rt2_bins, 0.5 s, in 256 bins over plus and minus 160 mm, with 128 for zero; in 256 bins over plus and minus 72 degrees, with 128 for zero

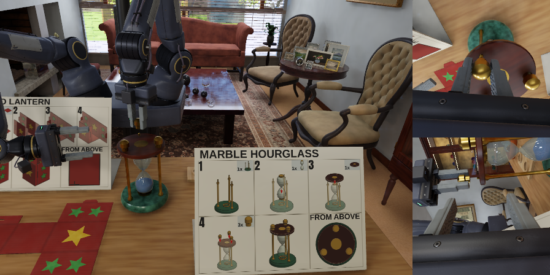R 474 -9 194, -29 96 0, 0 -1 -100, 70. L 425 132 237, 0 0 -100, 38 92 0, 24. Base. Camera 1221 333 615, -89 0 -46, -2 100 3

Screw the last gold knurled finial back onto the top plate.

0 128 128 128 128 128 128 93 128 128 117 128 128 127 255 128 128 128
